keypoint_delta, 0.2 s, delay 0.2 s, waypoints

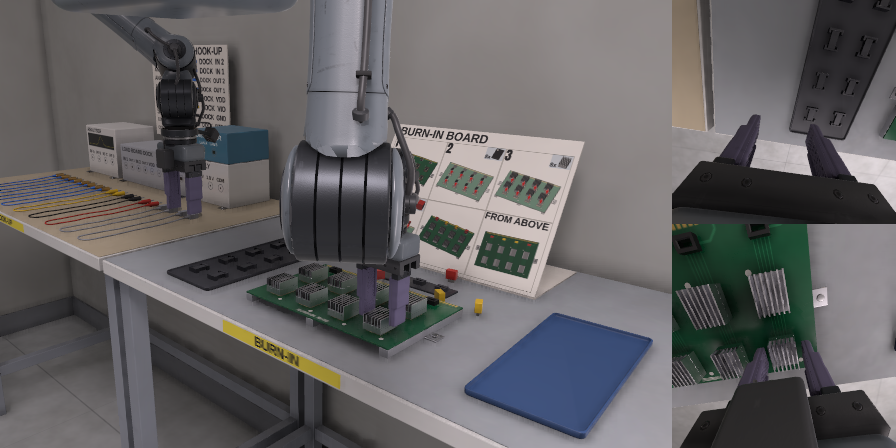R 72 358 820, 0 100 0, 74 0 -68, 46. L -300 280 1155, 0 100 0, 74 0 -68, 60. Base. Camera 403, 0 26 96, 100 -1 0

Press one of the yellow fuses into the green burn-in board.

R501495500498500501498500499 L500500499500501502500499502
